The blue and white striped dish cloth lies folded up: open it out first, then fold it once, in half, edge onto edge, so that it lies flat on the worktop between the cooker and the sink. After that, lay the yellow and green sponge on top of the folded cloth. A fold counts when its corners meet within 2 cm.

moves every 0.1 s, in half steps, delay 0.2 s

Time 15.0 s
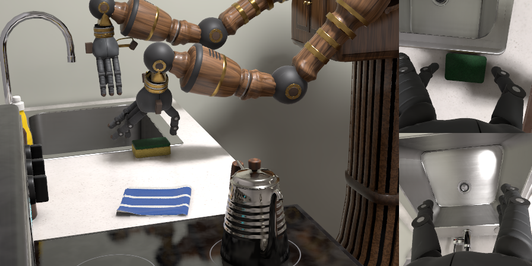C518 R427616734500600500527500404126t500425645i523574647m500574647r477574647e506583756 L463632669484591538596505529105t500562645i523399630m500440646r477399630e553603665

hold
hold
L504500467496504499500t500494500i500499499m500505500r500499499
L506500433492506497500t500487500m500513500
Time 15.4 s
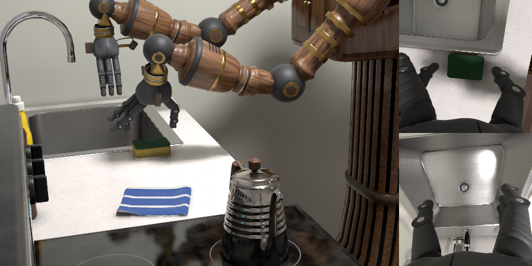C518 R427616734500600500527500404126t500425645i523574647m500574647r477574647e506583756 L463628669484591538596505529105t500562645i523399630m500440646r477399630e552602665

L508500406488508498500m500513500
L511502392485512496500m500513500
L510500388483512496500t500495500m500512500
L510498388483512496500t500496500m500506500
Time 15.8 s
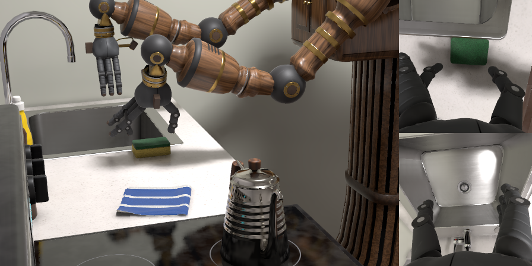C518 R427616735500600500527500404126t500425645i523574647m500574647r477574647e506583756 L464628656487594533597505524086t500553645i523399631m500450646r477399631e551601656

L512498388483512496500t500494500m500505500
L512498386483512496500t500492500m500503500
L510500386481512496500t500502500m500502500
L510502388481512496500t500499500i500499499m500508500r500499499
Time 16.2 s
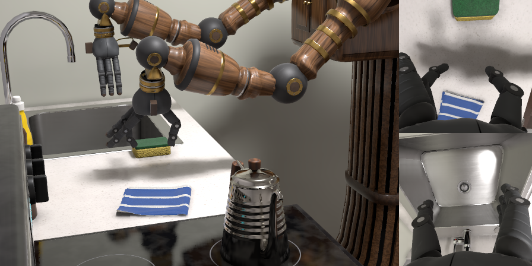C518 R427616734500600500527500404126t500425645i523574647m500574647r477574647e506583756 L466628631493597522599504514072t500548645i523399631m500459646r477399631e550596641

L509508396483510496500t500497500i500498498m500501500r500498498
L508510406485510496500
L508512418488510498500t500495500
L507514431490508497500t500499500m500499500
